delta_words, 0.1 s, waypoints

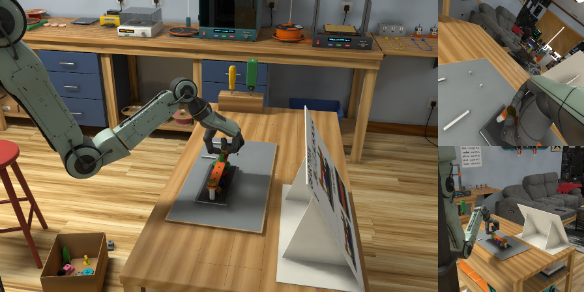R 25 667 1203, 1 100 -1, 100 -1 8, 9, tips 23 36 129, 24 75 131, 8 54 84, -13 51 74. Base. Camera 740, 1 47 88, 100 -1 0

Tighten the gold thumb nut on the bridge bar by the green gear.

R up 1 away 2 cw 1 open 2t503498500i500503500m500500500r500500499 B500500500
